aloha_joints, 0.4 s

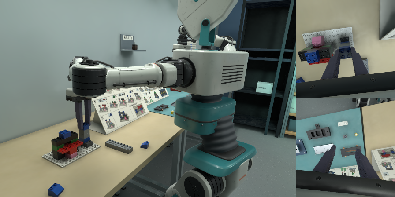R joints 125 50 -98 98 -66 105 -131, 429 -261 292, 0 0 -100, 0 100 0, 57. L joints 87 94 -85 117 91 -92 -139, 330 458 102, 0 1 -100, 32 -95 -1, 30. Torso joints 301. Base. Camera -449 770 438, 73 -63 -25, -64 -76 4
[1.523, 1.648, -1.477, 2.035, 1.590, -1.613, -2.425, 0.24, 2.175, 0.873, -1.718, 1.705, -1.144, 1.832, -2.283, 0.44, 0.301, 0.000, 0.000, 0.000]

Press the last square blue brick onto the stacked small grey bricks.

[1.520, 1.647, -1.478, 2.039, 1.587, -1.607, -2.420, 0.33, 2.177, 0.873, -1.717, 1.704, -1.143, 1.833, -2.283, 0.44, 0.301, 0.000, 0.000, 0.000]
